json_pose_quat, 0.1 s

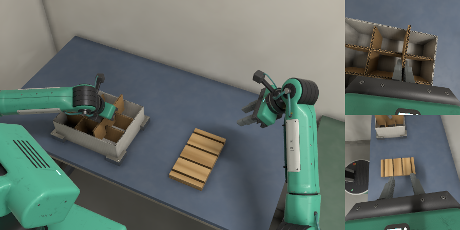R 672 -247 1124, 6 62 -78, 99 4 11, 40. L 636 214 949, 49 -1 -87, -2 -100 0, 5. Base. Camera -119 -377 2013, 60 27 -75, 41 -91 0
{"right": {"position": [0.672, -0.247, 1.124], "rotation": [0.198, -0.642, -0.693, -0.262], "gripper": 0.040}, "left": {"position": [0.636, 0.214, 0.949], "rotation": [0.003, 0.967, -0.010, 0.254], "gripper": 0.005}, "base": [0.000, 0.000, 0.000]}

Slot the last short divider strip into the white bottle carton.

{"left": {"position": [0.636, 0.214, 0.932], "gripper": 0.000}}
